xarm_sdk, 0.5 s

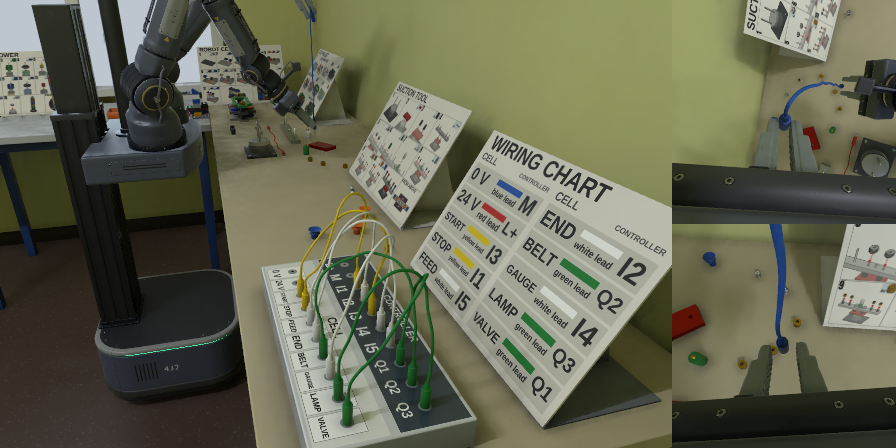R 501 -159 924, 68 4 -73, 14 -99 7, 24. L 522 -95 1227, 47 -17 -87, -88 -12 -45, 11. Base. Camera 218 -1594 1267, 22 88 -42, 97 -25 0
right.set_servo_cartesian([501.3, -159.2, 924.3, 174.6, -42.8, 11.6])
right.set_gripper_position(189)
left.set_servo_cartesian([522.2, -95.4, 1226.9, -152.5, -11.9, -88.3])
left.set_gripper_position(82)
base.move(0.0, 0.0, 0.0)

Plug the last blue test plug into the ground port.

right.set_servo_cartesian([506.4, -157.5, 922.8, 174.9, -43.4, 11.4])
left.set_servo_cartesian([522.0, -95.7, 1227.0, -152.5, -11.9, -88.3])
left.set_gripper_position(2)
base.move(0.1, 0.1, 0.0)
